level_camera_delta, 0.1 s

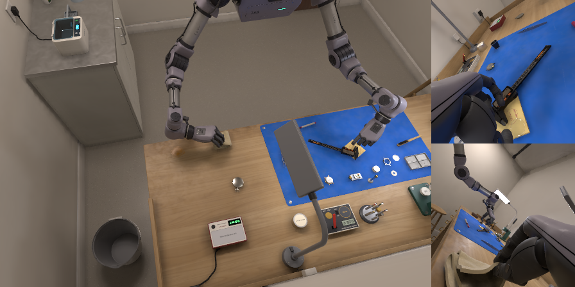R 50 1120 636, 66 74 -7, 74 -67 -5, 0, tips 14 37 125, 21 50 125, 5 50 126, -11 47 122, -28 48 109. L 692 1138 645, -1 100 -1, 67 2 75, 23, tips 15 -20 108, 23 -72 109, 5 -44 74, -11 -40 66, -27 -38 59. Base. Camera 1178, 2 88 48, 100 -2 0

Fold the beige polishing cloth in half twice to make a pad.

R501493499513501500500t504527489i499487494m500492495r500501500l500501500 L500500500500500500499t500500500i500500500m500500500r500500500l500500499 B500500500
